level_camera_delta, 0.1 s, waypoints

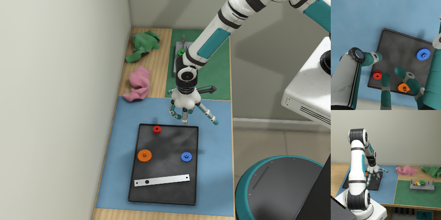R 43 1194 942, 0 100 0, -67 0 -74, 34, tips 0 -25 147, 113 -37 129, 15 21 147, -14 20 146, -113 -36 129. Camera 1307, -2 78 63, 100 3 0

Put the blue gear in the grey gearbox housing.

R500501478500503500499t500501499i500501500m500500500r500500500l501500500
